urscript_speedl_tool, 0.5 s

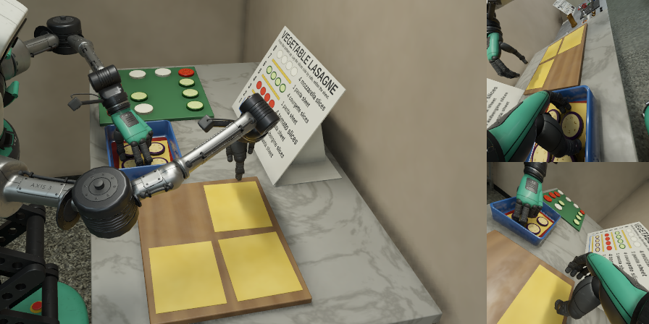R 24 663 931, 0 100 0, -22 0 98, 56, tips 15 11 124, 21 82 125, 4 82 125, -13 83 122, -28 84 109. L -238 748 1037, 0 100 0, -75 0 66, 61, tips 15 -8 124, 24 -84 125, 6 -84 125, -10 -42 59, -22 -41 54. Base. Camera 771, 4 57 82, 100 -6 0

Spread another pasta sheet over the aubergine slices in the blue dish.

speedl(in_tool([0.000, 0.000, 0.000, 0.00, 0.00, 0.00]), a=5) # right
rq_move(106) # right
set_thumb([0.000, 0.000, 0.000]) # right
set_index([0.000, 0.000, 0.000]) # right
set_middle([0.000, 0.000, 0.000]) # right
set_ring([0.000, 0.000, 0.000]) # right
set_little([0.000, 0.000, 0.000]) # right
speedl(in_tool([0.001, 0.000, -0.007, 0.00, 0.00, 0.00]), a=5) # left
rq_move(91) # left
set_thumb([0.000, 0.000, 0.000]) # left
set_index([0.000, 0.000, 0.000]) # left
set_middle([0.000, 0.000, 0.000]) # left
set_ring([0.000, 0.000, 0.005]) # left
set_little([0.000, 0.001, 0.006]) # left
set_base([0.000, 0.000, 0.000])
